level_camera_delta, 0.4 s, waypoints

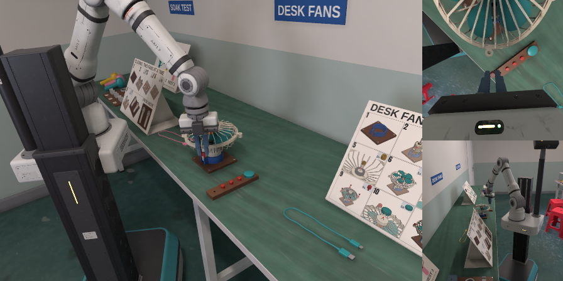R -76 471 836, 0 100 -1, 100 0 -6, 11. Base. Camera 603, -5 46 88, 99 11 0

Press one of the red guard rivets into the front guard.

R475461560501436501489 B500500500
